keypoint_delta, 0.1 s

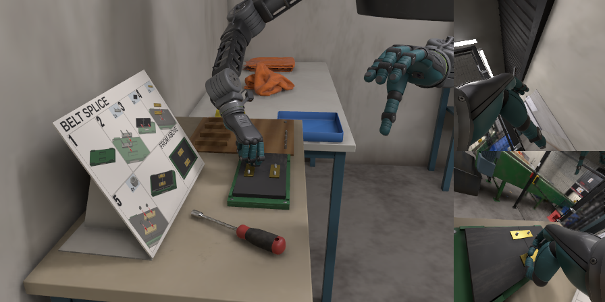R 49 455 962, -1 100 -7, 51 -5 -86, 0, tips 18 36 106, 20 56 109, 6 44 63, -10 42 56. L 224 179 588, -55 57 -61, 38 82 42, 96, tips 15 12 123, 21 -106 124, 4 -106 125, -13 -107 122. Base. Camera 479, -1 39 92, 100 2 0

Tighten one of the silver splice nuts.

R500501502507501499496500495t500506497i500492496m500500500r500500500 L500500500500500500500500500t500500500i500500500m500500500 B500500500
